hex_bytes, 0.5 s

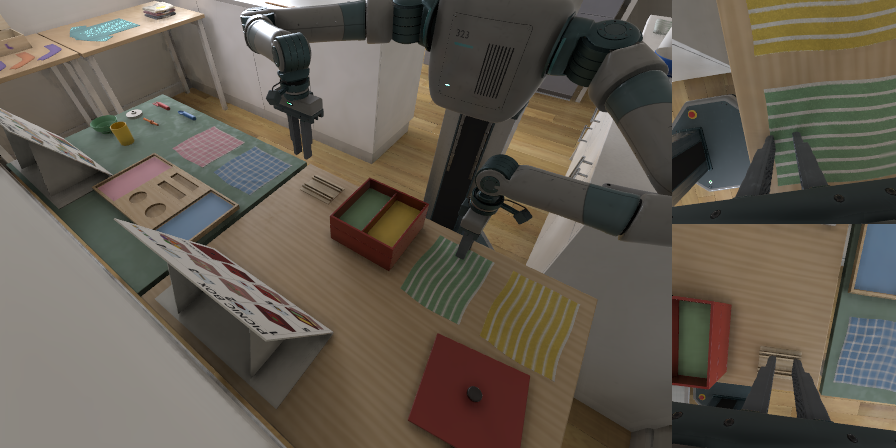R -106 532 747, -1 100 0, -79 -1 61, 25. L 330 707 529, 0 100 0, -61 0 -79, 28. Base. Camera 722, -2 75 67, 100 3 0

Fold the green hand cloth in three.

800800800800800800CCF8007FB82D7F5801801C82800800800
